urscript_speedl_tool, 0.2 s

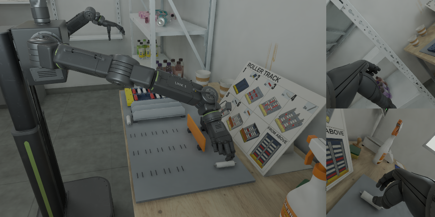R 209 481 593, 20 97 -14, 16 -18 -97, 21, tips 12 23 105, 20 56 105, 6 56 105, -9 34 55, -18 33 50. L -301 260 1517, 30 95 9, -91 31 -27, 81, tips 13 10 103, 18 -89 104, 3 -90 105, -11 -90 102, -24 -88 86. Base. Camera 541, 0 46 89, 100 0 0

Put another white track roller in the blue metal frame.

speedl(in_tool([0.000, -0.004, 0.000, 0.00, 0.00, 0.00]), a=5) # right
rq_move(189) # right
set_thumb([0.000, 0.000, 0.000]) # right
set_index([0.000, 0.000, 0.000]) # right
set_middle([0.000, 0.000, 0.000]) # right
set_ring([0.000, 0.000, 0.000]) # right
set_little([0.000, 0.000, 0.000]) # right
speedl(in_tool([0.000, 0.000, 0.000, 0.00, 0.00, 0.00]), a=5) # left
rq_move(0) # left
set_thumb([0.000, 0.000, 0.000]) # left
set_index([0.000, 0.000, 0.000]) # left
set_middle([0.000, 0.000, 0.000]) # left
set_ring([0.000, 0.000, 0.000]) # left
set_little([0.000, 0.000, 0.000]) # left
set_base([0.000, 0.000, 0.00])
